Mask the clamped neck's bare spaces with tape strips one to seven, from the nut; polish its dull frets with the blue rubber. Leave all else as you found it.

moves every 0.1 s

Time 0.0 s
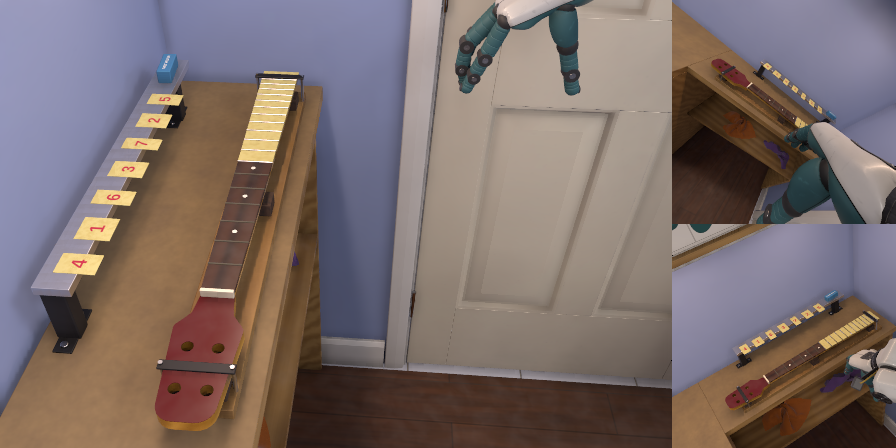C541 R554591416500600500400500510096t515488623i521606624m504606625r487607622l472604602e656520411

R501500499
R501497499
R502489499500500501500e503490500
R504478499e506481500
R506465498501500503500e511473498
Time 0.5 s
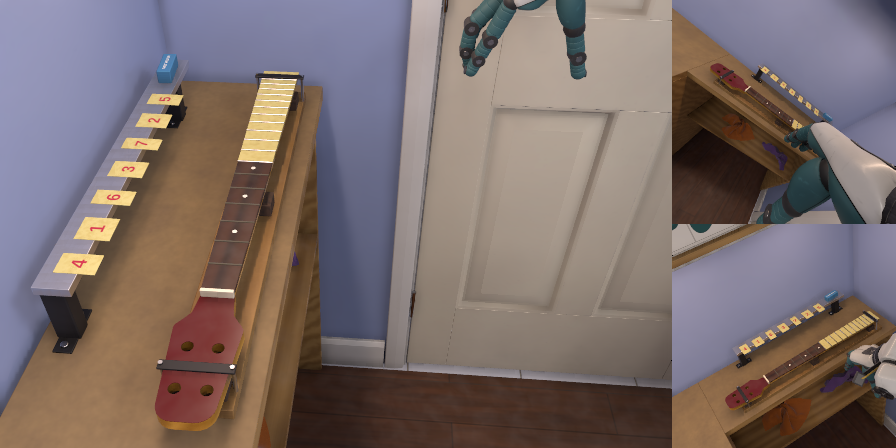C541 R555584417498600500400499510096t515488623i521606624m504606625r487607622l472604602e657516410

R507463498501500503500e512473496
R507465498e512475497
R506468498500500502500e510476498
R505472498500500502500e509477500
R504479499e507480505
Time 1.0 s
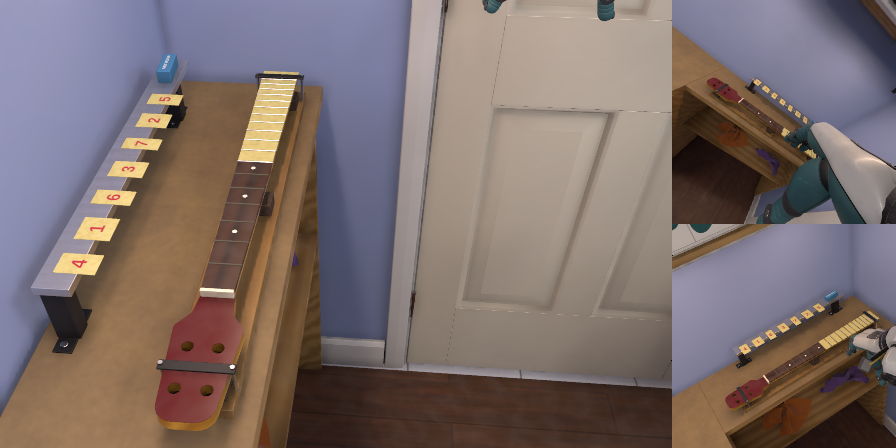C541 R558567416494600501401494510096t515488623i521606624m504606625r487607622l472604602e663503409

R502491499
hold
hold
hold
hold
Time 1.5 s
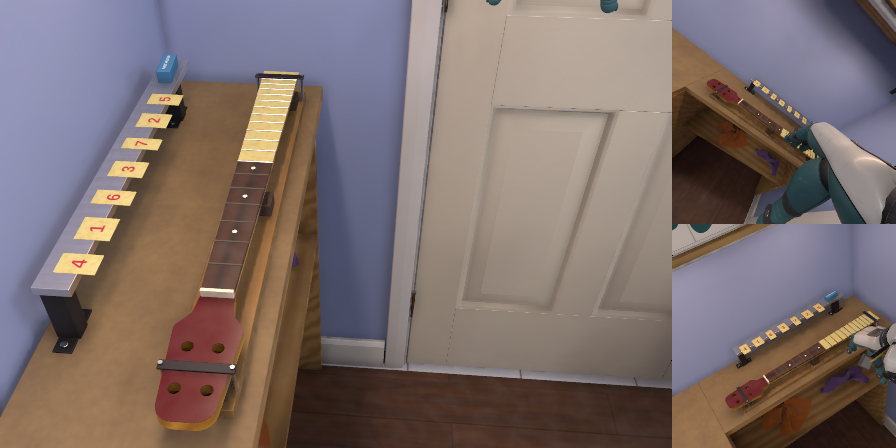C541 R558566416494600500401494510096t515488623i521606624m504606625r487607622l472604602e663500410

R501500499500500501500
R504504503499499501500
R508509508498498502500
R510514513496497504500
R509518515495497506500
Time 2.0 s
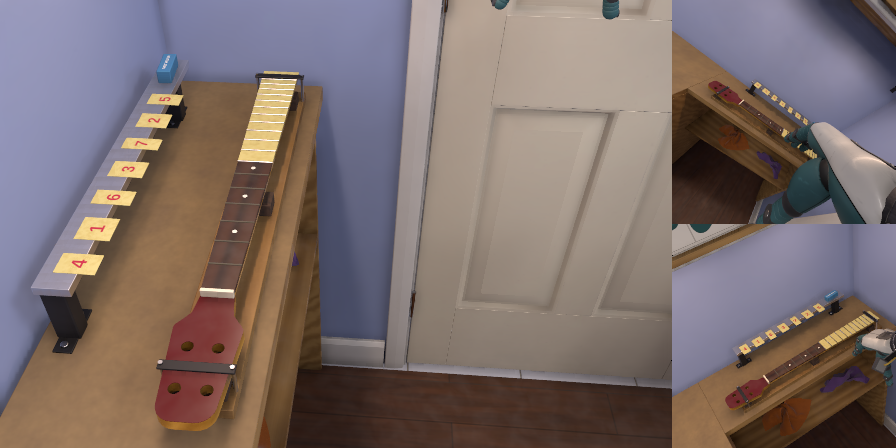C541 R561570420490599496401490507096t515488623i521606624m504606625r487607622l472604602e669510422

R505520512496497507500
R500521508497497508500
R496519503498498509500
R493518500499500509500
R491516499500501509500
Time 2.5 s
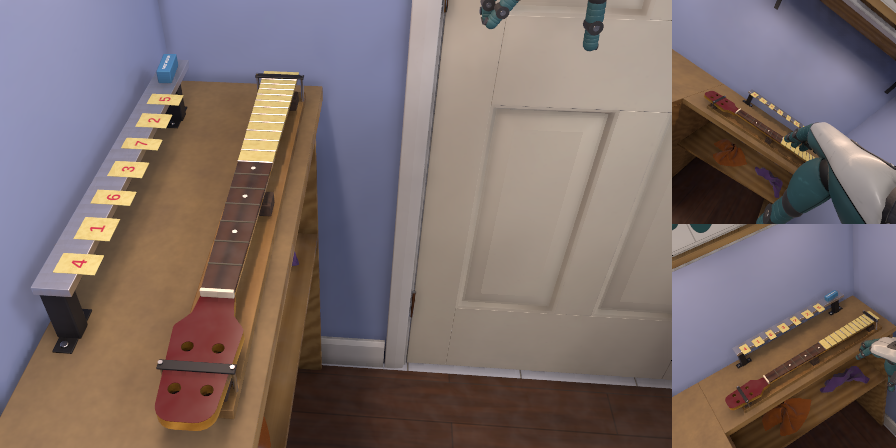C541 R559579423475597491403476505096t515488623i521606624m504606625r487607622l472604602e673550445

R491515499501502508500
R491514498501503507500e484564502
R491513497501504506500e487548498
R491513498502505506500e487544495
R492511498502506506500e483551490
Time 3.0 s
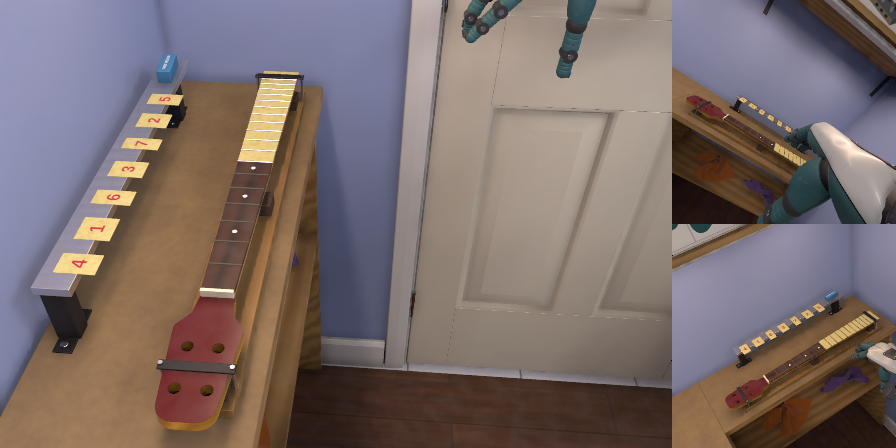C541 R554585423463593495407464511096t515488623i521606624m504606625r487607622l472604602e666581446

R492514498502507505500
R491513498502508505500
R491514497503510506500
R492513497504512506500
R493512495503515504500
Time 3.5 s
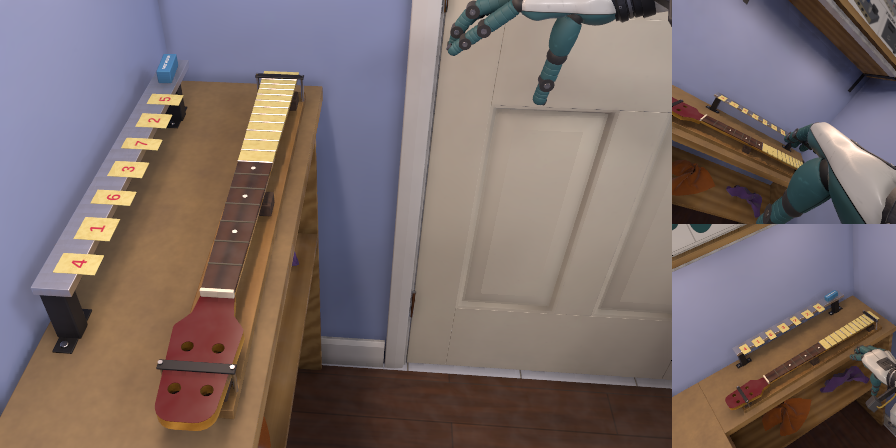C541 R549592423454589506414454525096t515488623i521606624m504606625r487607622l472604602e652612432

R493511494502516503500
R493510492501517501500
R494511491500518498500
R493511487499518495500
R492511482499517492500
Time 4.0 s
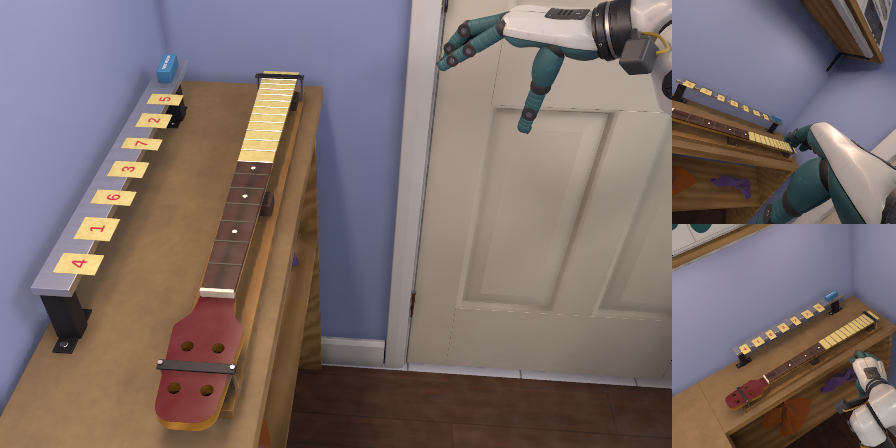C541 R546597419460590518425457550096t515488623i521606624m504606625r487607622l472604602e626632396

R493510479499515490500
R495507480500511491500
R497504485500507493500
hold
hold
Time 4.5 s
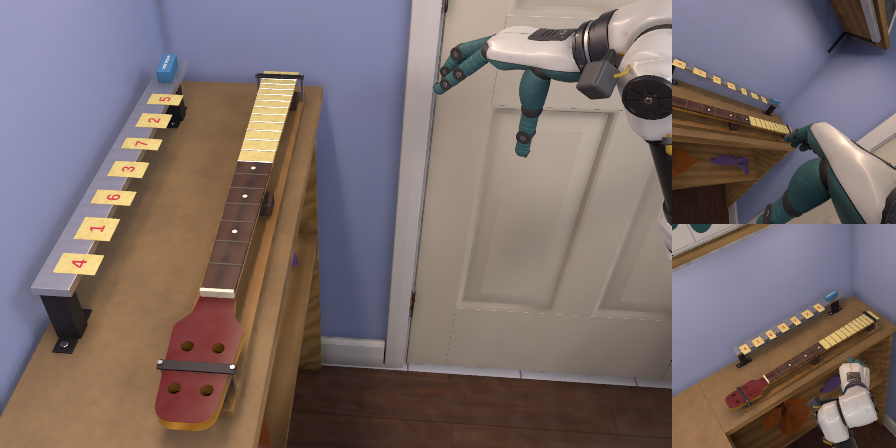C541 R544599412473594522428466561096t515488623i521606624m504606625r487607622l472604602e614630373

R500501499
R500501499
hold
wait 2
R501500498
hold
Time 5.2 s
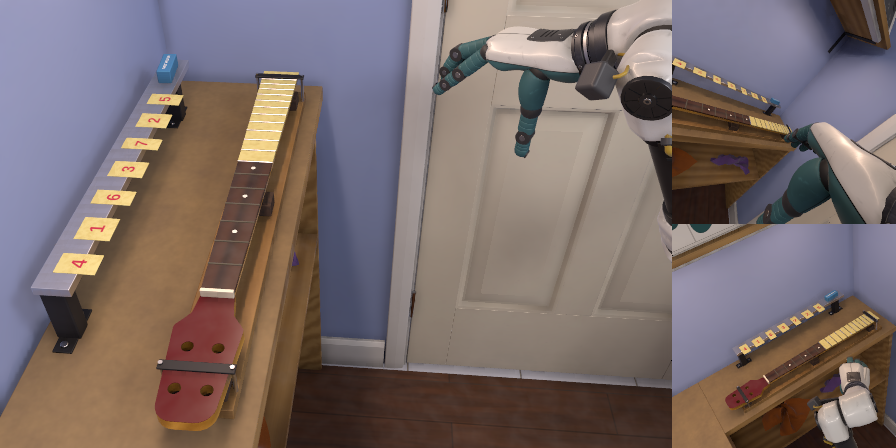C541 R544599412473594522428466560096t515488623i521606624m504606625r487607622l472604602e614630372

hold
R501501499
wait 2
B500496503
B501490510
B502482517
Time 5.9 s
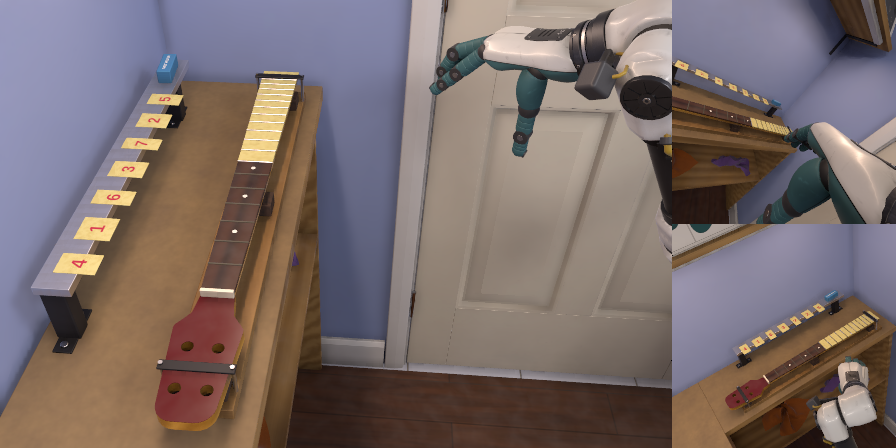C541 R543599412473594521427465559096t515488623i521606624m504606625r487607622l472604602e613630373

B504473524
B505466531
B506460536
B506455542
B507450547
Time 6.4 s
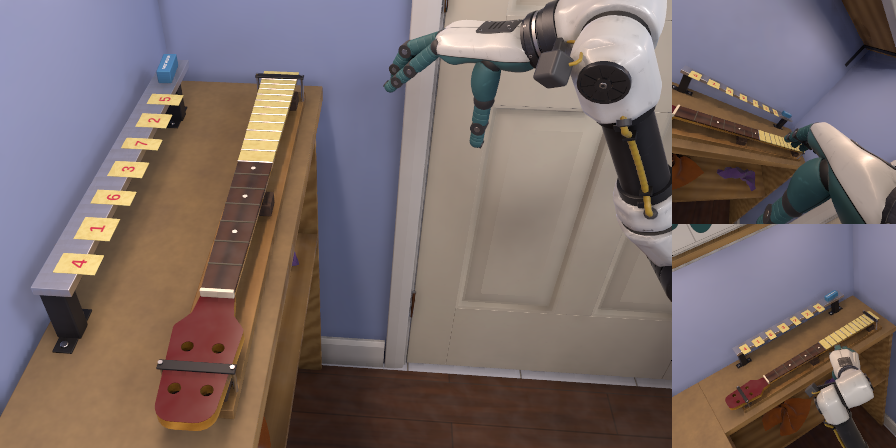C541 R530599416470594517420466549096t515488623i521606624m504606625r487607622l472604602e605630385

B508446549
B509442552
B510441555
B510441555
B509441555
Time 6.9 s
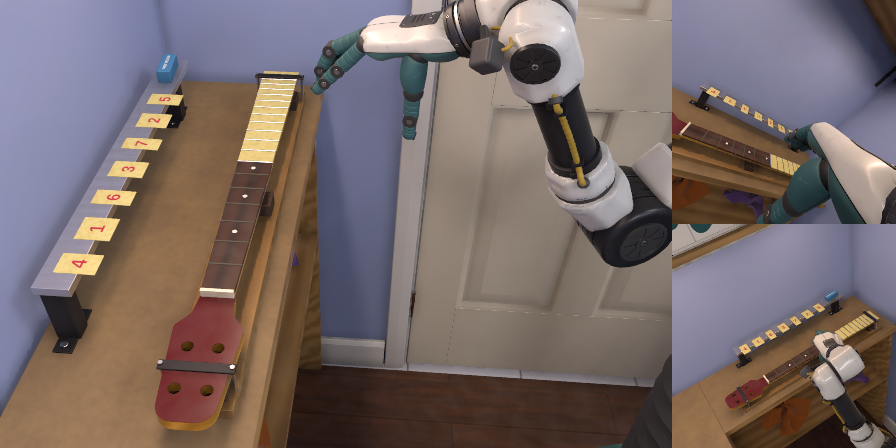C541 R509599417467594511412466531096t515488623i521606624m504606625r487607622l472604602e589630402

B508443552
B508445551
R501500499 B508450547
B507454542
B506459537
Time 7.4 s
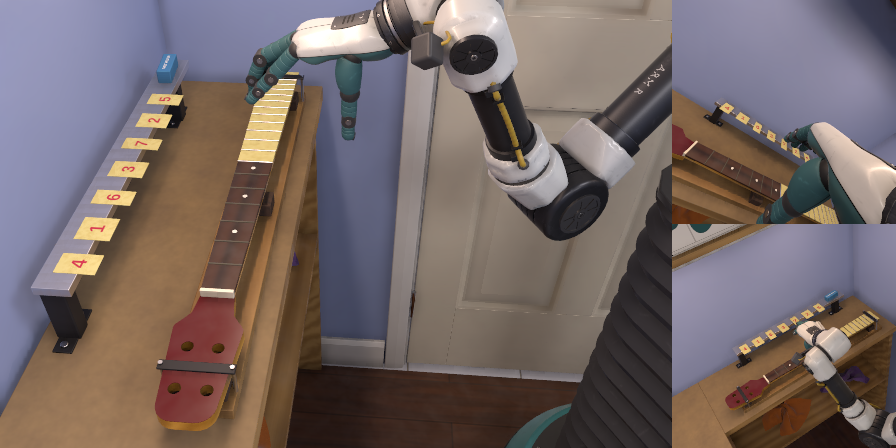C541 R491599414466594505407466515096t515488623i521606624m504606625r487607622l472604602e573630414

B505466532
B503473525
B502481518
B502488511
hold
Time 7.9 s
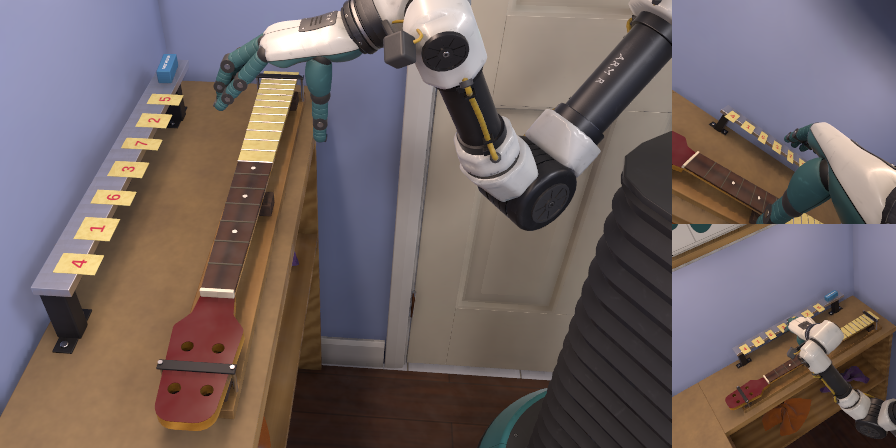C541 R484599412466594502406466508096t515488623i521606624m504606625r487607622l472604602e564630419

hold
hold
hold
hold
hold
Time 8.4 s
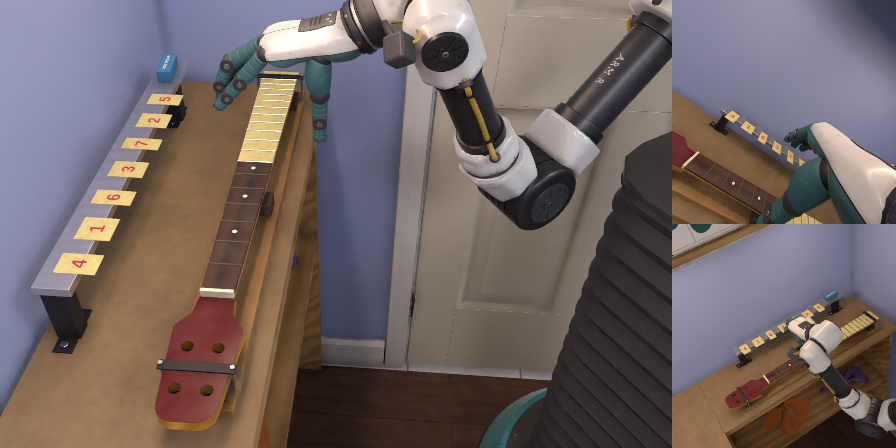C541 R484599412466594503407466508096t515488623i521606624m504606625r487607622l472604602e564630419

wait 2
Ri499500500m500490500r500497501
Ri497500500m500466493r500476499l501488505
Ri495500500m501445471r501442481l504457504
Ri495500500m502451457r502440455l507437481
Rm502473461r503462449l506450456
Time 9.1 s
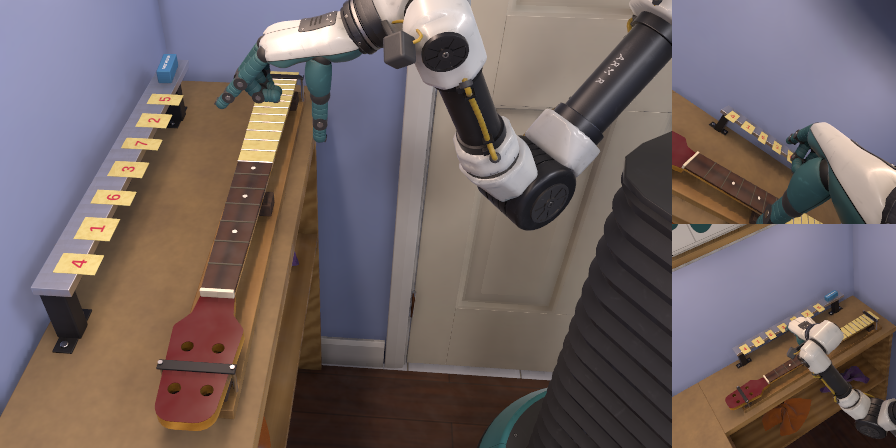C541 R484599412466594503407466508075t515488623i516605624m505552599r488551603l476561605e564630419

Rl503477457
Rm500498493r501499488l500498475
Rm500500495l500500494
Rm500500496r500500497l500501496
R500501499500500501500t500505502i500490502
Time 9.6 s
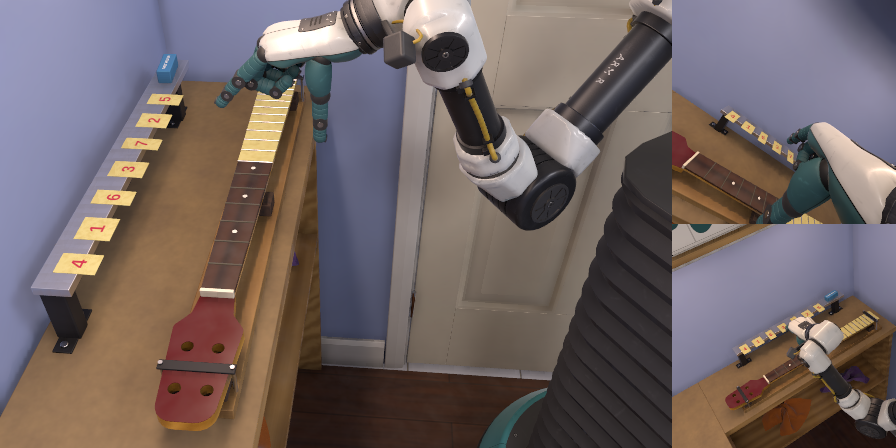C541 R484599412466594502407465508072t515488623i515605624m506544575r490540568l478538561e564630419

R491505495500500504500t500512502i500483502
R481510491501500508500t500511501i500484501
R472516487501500512500t500512500i500489500
R466519485502500514500t500509500i500489500
R464521485502500515500t500511500i500488500
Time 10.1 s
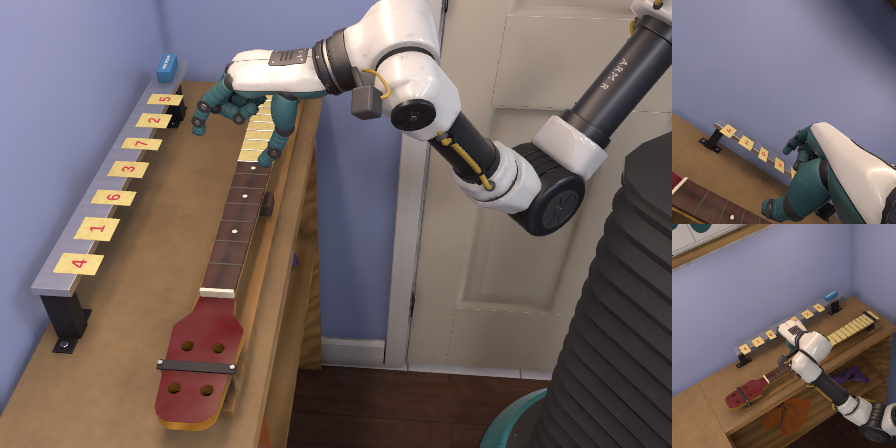C541 R471606407451587505414450508043t515505625i515582626m506544574r490540567l478539559e568633420

R464522485501500516500t500511500i500489500
R464525485501500517500t500510500i500488500
R464525486501500516500t500510500i500488500
R465528487501500516500t500509500i500494500
R468529488501500516500t500510500i500495500
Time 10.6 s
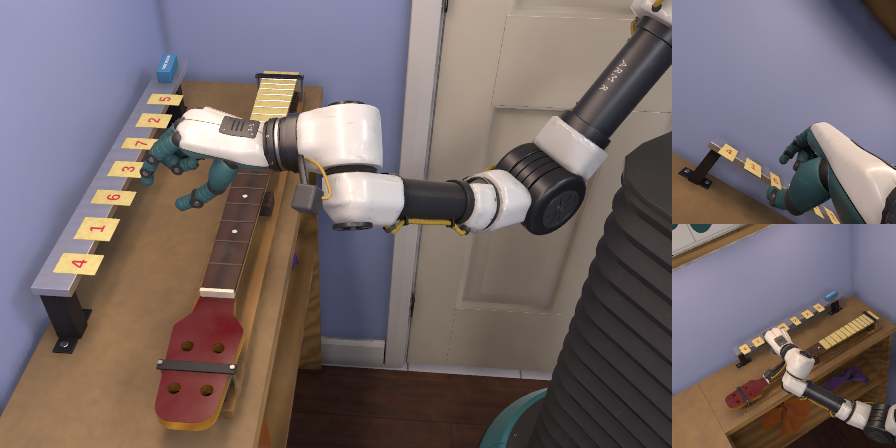C541 R451618400429570507430429507020t515520625i515567626m506544574r490540567l478539559e569635423

R475527490501499514500i500498500
R483521493501499510500t500509498i501488497m500500499r500501498
R492512496t500504500i500499500m500500501r500500499
R498504499t500510498i501491498m500500499r500500499
Rt502518494i503485494m500500497r500500497l501500498
